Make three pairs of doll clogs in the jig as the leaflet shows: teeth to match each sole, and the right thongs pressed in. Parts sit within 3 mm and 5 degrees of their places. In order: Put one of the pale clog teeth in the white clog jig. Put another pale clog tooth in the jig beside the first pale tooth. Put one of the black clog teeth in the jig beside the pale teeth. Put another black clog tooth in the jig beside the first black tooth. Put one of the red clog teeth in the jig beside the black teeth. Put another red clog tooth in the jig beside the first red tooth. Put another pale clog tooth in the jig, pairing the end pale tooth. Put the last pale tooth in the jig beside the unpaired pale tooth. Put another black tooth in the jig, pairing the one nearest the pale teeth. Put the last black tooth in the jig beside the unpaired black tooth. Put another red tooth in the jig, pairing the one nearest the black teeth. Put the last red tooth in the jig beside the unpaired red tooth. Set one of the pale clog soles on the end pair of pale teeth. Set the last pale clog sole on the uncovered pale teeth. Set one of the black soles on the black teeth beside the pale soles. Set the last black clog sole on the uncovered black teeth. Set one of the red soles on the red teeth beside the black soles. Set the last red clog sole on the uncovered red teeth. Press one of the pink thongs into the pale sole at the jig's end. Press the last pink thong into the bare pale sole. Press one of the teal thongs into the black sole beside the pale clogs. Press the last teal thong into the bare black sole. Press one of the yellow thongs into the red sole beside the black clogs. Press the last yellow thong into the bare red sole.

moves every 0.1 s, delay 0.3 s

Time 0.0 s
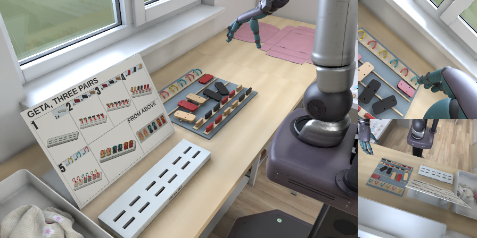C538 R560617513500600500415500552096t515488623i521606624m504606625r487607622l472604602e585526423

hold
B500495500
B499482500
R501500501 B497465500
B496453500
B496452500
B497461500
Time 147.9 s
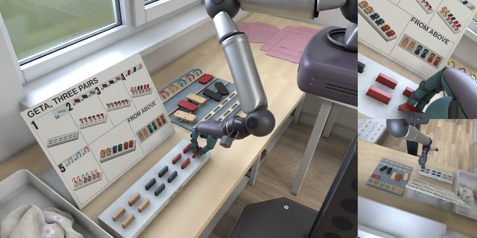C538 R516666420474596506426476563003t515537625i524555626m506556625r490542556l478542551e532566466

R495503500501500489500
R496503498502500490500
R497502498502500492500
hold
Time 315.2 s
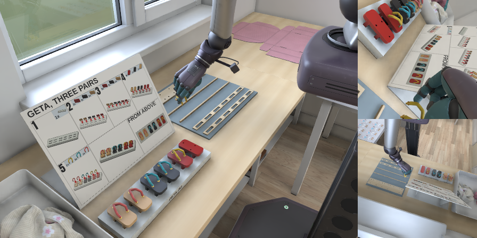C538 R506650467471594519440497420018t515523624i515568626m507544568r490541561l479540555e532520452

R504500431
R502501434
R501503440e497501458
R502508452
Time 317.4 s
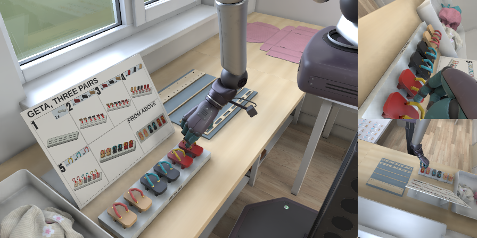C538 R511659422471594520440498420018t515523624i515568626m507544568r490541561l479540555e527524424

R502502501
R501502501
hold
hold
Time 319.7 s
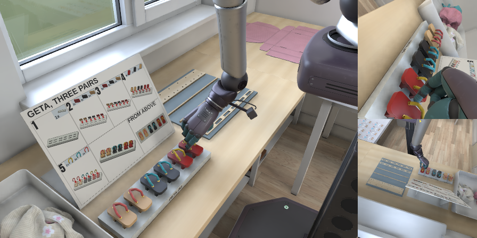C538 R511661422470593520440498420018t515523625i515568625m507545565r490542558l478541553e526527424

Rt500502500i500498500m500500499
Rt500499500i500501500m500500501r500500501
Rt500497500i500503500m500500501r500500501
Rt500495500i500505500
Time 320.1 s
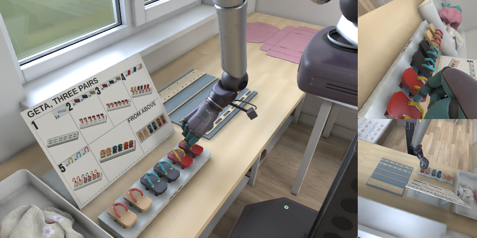C538 R511661422470593521440499420018t515523625i515568626m507545565r490542558l478541553e526527423

Rt500495500i500507500m500499504r500500502l501498502
R501499500t500497500i500505500m500499505l500499504
Rt500499500i500502500m499500506r500497504
Rm499500505r500498504l500500503
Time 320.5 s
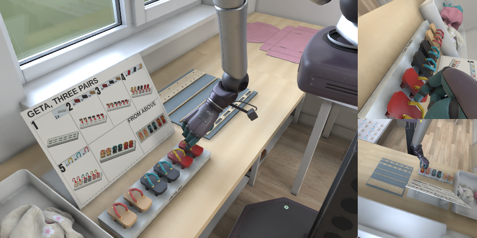C538 R511661422470593521440499420024t515520625i515572626m507545566r490542559l478541553e526527422

Rt500501500r500499504
R501497500r500501503l500500502
R501489501m500500501r500500502l500500502
R502478500
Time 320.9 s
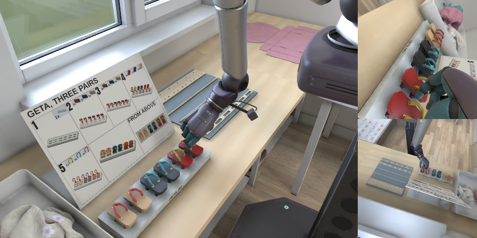C538 R511661422470593521440499420027t515518625i515576626m506544573r490540563l478540557e526527422

R505464498r500500501
R509454495l501499501
R516450490501500500500
R521452487
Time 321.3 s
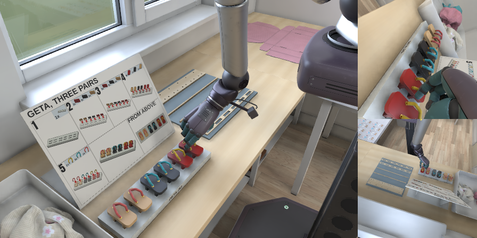C538 R511657422470593521440499420026t515518625i515576626m506544574r490540566l478540559e528521422

R521461486
R518471488
R511483493
R506492496
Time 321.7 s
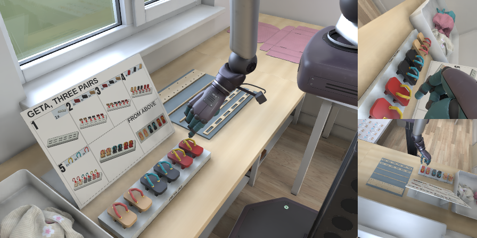C538 R516642419470593522440500420026t515518625i515576626m506544574r490540566l479539560e537505420

hold
hold
hold
hold
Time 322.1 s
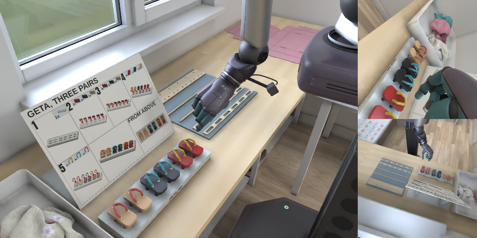C538 R519636416470593522440500420026t515518625i515576626m506544574r490540566l479539560e540501418

hold
hold
hold
hold
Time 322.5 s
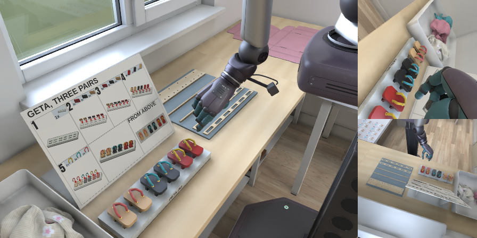C538 R519636416470593522440500420026t515518625i515576626m506544574r490540566l479539560e540501418

hold
hold
hold
hold
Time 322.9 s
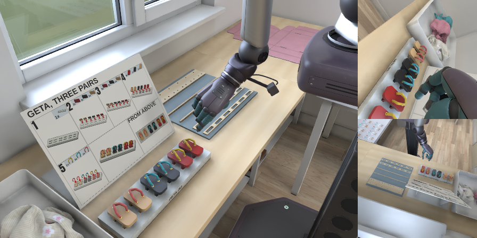C538 R519636416470593522440500420026t515518625i515576626m506544574r490540566l479539560e540501418

done
